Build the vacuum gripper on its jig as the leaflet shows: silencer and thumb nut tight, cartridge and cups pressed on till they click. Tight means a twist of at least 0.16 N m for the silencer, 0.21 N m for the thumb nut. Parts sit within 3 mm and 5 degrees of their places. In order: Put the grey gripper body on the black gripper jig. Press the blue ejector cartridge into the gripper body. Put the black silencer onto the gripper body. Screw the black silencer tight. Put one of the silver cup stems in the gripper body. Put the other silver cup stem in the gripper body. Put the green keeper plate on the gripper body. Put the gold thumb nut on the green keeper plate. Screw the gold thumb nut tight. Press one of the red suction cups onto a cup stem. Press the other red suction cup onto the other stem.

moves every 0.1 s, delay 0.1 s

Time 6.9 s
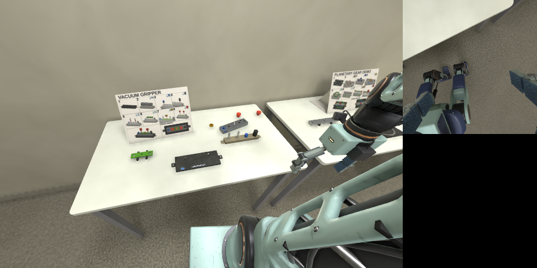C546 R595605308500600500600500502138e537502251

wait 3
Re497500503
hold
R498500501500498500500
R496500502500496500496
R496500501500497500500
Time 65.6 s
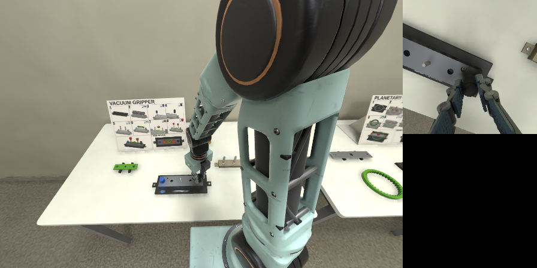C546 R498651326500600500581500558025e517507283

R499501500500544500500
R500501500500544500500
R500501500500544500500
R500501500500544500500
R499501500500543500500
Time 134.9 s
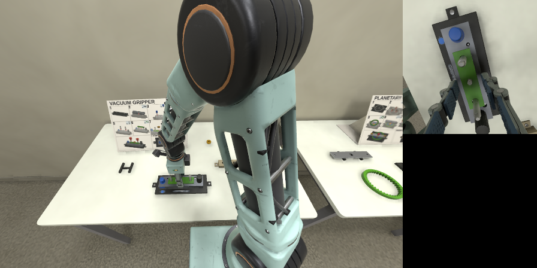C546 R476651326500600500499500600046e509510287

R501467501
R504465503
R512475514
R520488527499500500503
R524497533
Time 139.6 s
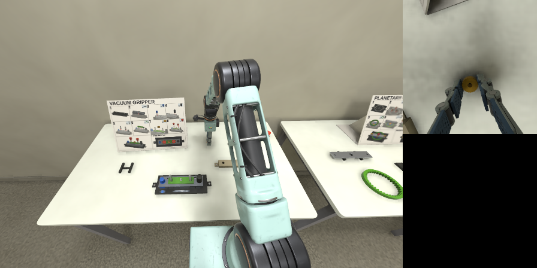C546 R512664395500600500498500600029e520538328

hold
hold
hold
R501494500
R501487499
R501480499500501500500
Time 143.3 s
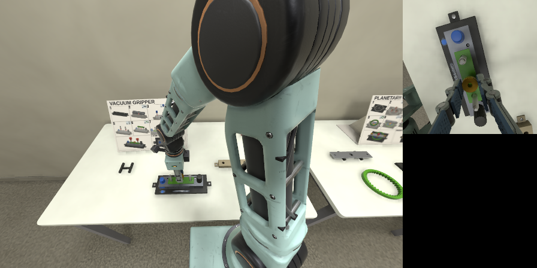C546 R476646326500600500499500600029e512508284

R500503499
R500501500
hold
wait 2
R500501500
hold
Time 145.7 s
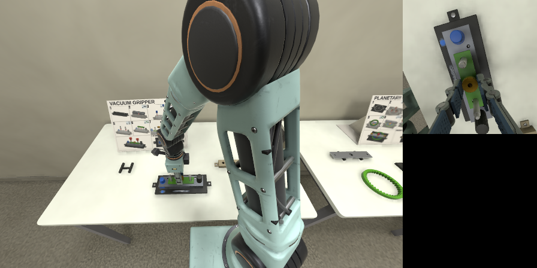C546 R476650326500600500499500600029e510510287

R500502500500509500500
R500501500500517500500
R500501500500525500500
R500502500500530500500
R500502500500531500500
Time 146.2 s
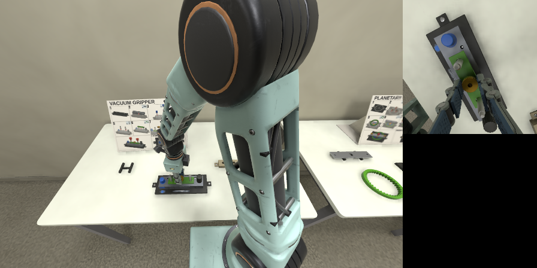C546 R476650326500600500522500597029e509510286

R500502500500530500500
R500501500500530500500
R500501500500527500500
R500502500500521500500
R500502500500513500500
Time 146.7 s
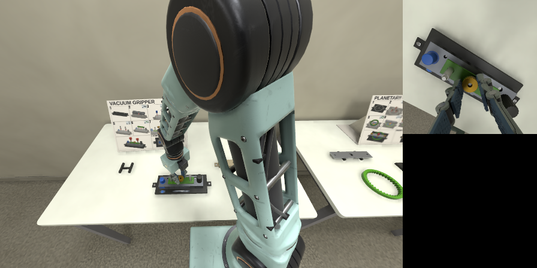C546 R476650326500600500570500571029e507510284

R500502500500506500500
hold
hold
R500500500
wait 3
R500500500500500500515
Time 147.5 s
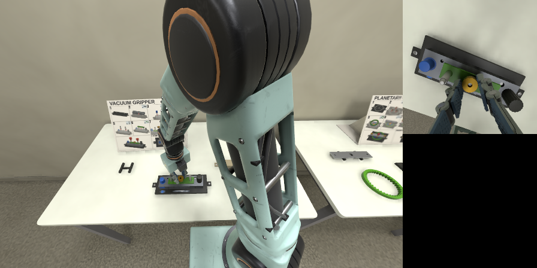C546 R476650326500600500578500562029e506510283

R500500500500500500509
hold
hold
R500500500500496500500
R500501500500487500500
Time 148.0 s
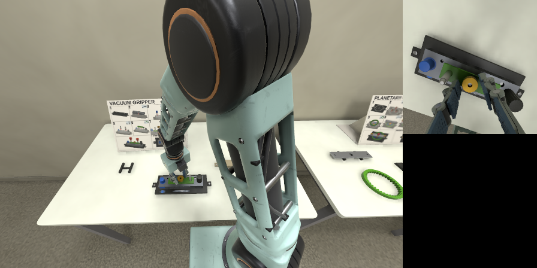C546 R476650326500600500578500563038e506510283

R500502500500476500500
R500501500500463500500
R500500500500455500500
R501499500500452500500
R501499500500452500500
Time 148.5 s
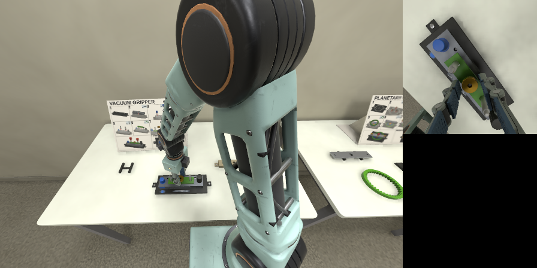C546 R476651326500600500526500596038e508510286

R500500500500452500500
R500500500500452500500
R500500500500453500500
R500499500500456500500
R500500500500466500500
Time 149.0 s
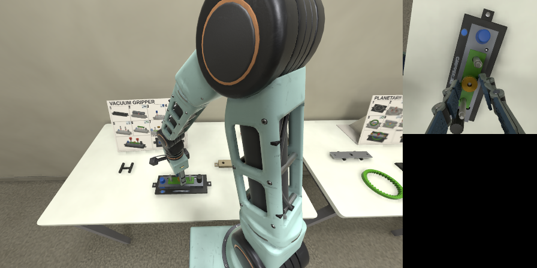C546 R476650326500600500440500580038e513510289

R500500500500478500500
R500500500500489500500
hold
hold
R500500500500500501488
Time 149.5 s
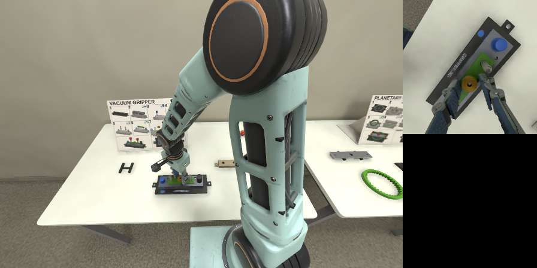C546 R476650326500600500419500559038e515510291

hold
hold
hold
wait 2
R500500500500509500500
R500499500500519500500
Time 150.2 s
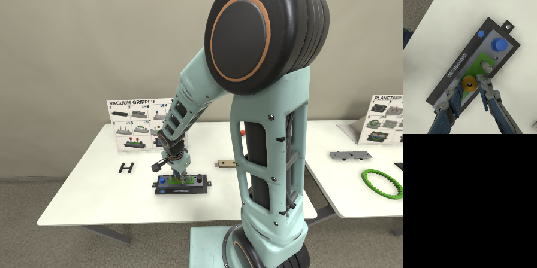C546 R476650326499600500419500559029e515510291

R500499500500529500500
R500500500500536500500
R500500500500539500500
R500500500500540499500e490499492
R500500500500540500500
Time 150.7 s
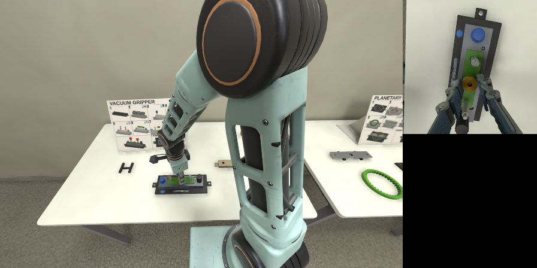C546 R476650326499600500463500593028e513510289

R500500500500540500500
R500500500500540500500
R500500500500540500500
R500500500500540500500
R500500500499539500500
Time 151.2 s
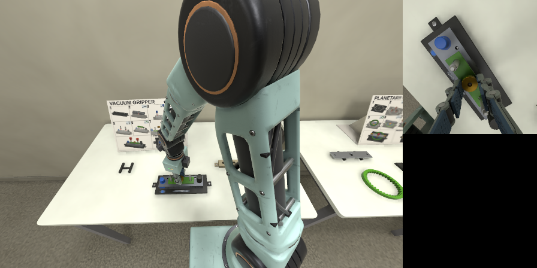C546 R476650326499600501538500593028e509510285

R500500501499532500500
R500500501500522500500
R500500501501511500500
R500500501500504500500
hold
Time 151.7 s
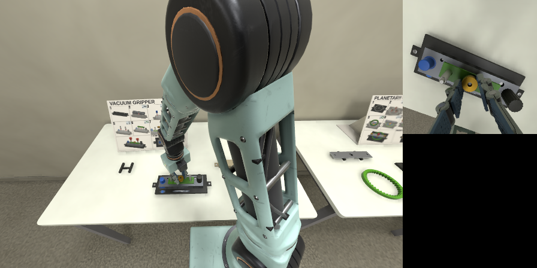C546 R476650326500600500577500563028e507510284

hold
R500500501501499500509
hold
hold
hold
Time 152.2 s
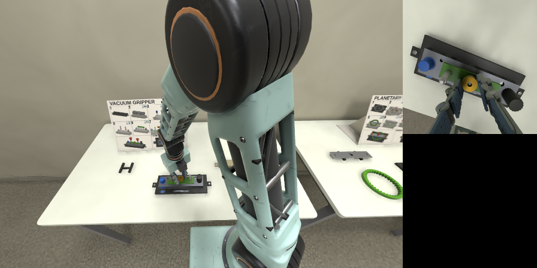C546 R476650326500600500578500562028e506510284

hold
R500500500500500500500
hold
hold
R500500500500494500500
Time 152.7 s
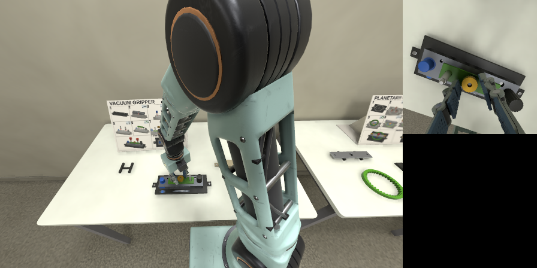C546 R476650326500600500579500562038e506510284

R500500500500484500500
R500500500500472500500
R501500500500461500500
R501500500500454500500
R500500500500453500500
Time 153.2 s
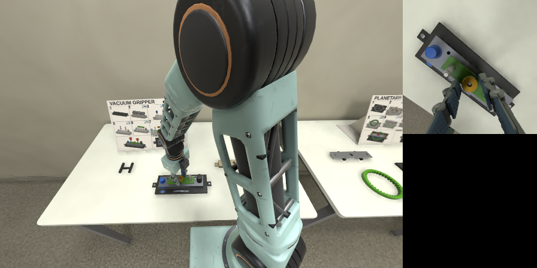C546 R476650326500600500548500588038e509510285

R500500500500452500500
R500500500500452500500e505500504
R500500500500452500500
R499500500500452500500
R500500500500457500500
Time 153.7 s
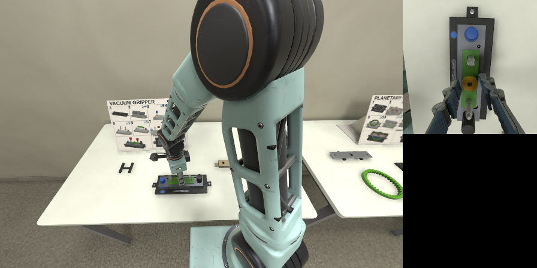C546 R476650326500600500461500592038e512510288

R500499500500467500500
R500499500500479500500
R500500500
R500500500500498500500
hold
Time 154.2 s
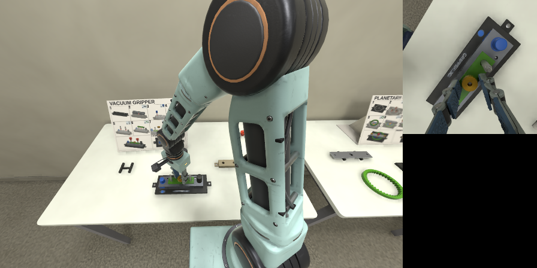C546 R476650326500600500420500560038e515510290

R500500500500500500488
hold
hold
hold
hold
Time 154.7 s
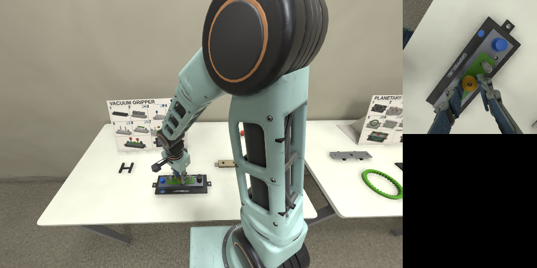C546 R476650326500600500419500559029e515510290

hold
R500500500500509500500
R500500500500519500500
R500501500500528500500
R500501500500536500500
R500501500500540500500
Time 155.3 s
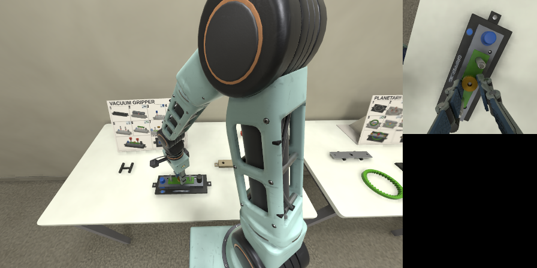C546 R476650326500600500443500582029e513510289

R500501500500540500500
R500501500500539500500
R500501500500540500500
R500501500500540500500
R500501500500541500500
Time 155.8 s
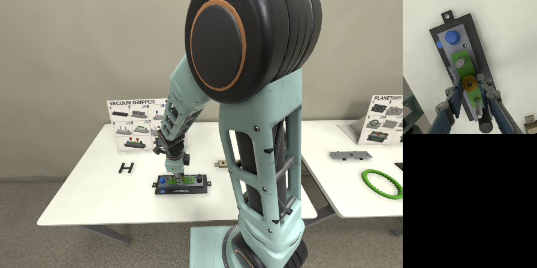C546 R476650326500600500508500600029e510510287

R500501500500540500500
R500501500500538500500
R500501500500531500500e492501494
R500501501500523500500
R500501501500512500500
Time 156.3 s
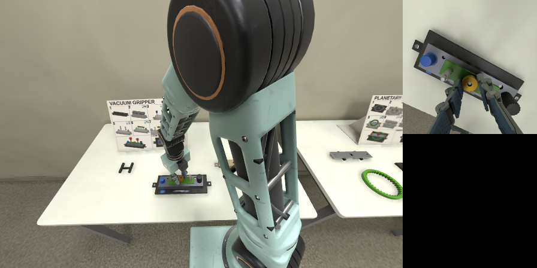C546 R476650326500600500574500568029e507510284

hold
hold
R500501501500500500514
R500501501500500500509
hold
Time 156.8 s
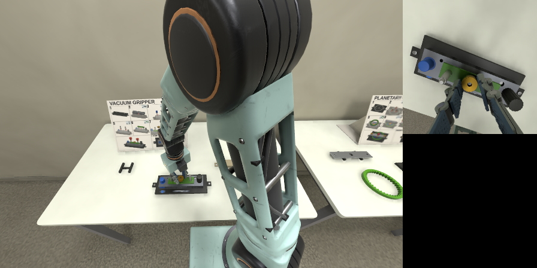C546 R476650326500600500579500562034e506510283

hold
R500500500500498500500
R500500500500489500500
R500500500500478500500
R500500500500466500500
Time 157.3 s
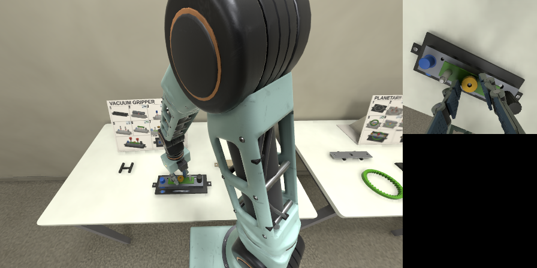C546 R476651326500600500574500567038e506510284

R500500500500457500500
R500500500500453500500
R500500500500453500500
R500500500500451500500
R500500500500452500500
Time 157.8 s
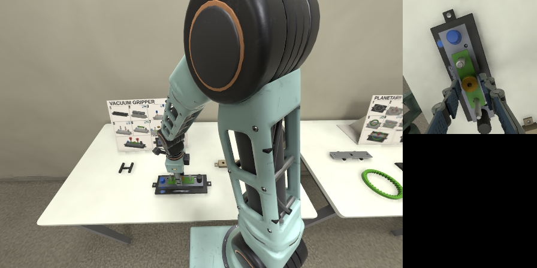C546 R476650326500600500495500600038e510510287

R500500500500452500500
R500500500500454500500
R500500500500463500500
R500500500500473501500
R500500500500485501500
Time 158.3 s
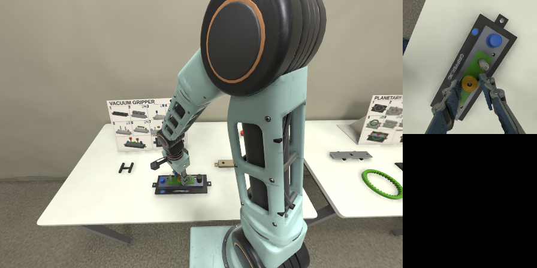C546 R476650326500600500425500566038e514510290

hold
hold
R500500500500501500487
hold
hold
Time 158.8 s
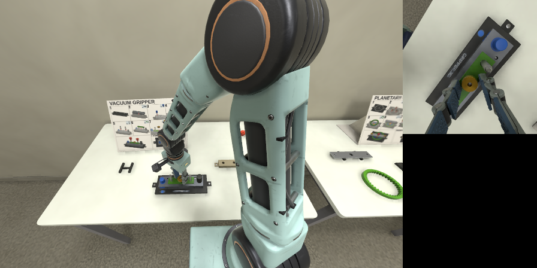C546 R476650326499600500420500560034e515510291

hold
hold
hold
R499500500500508500500
R499500500500518500500
R500500499500528500500
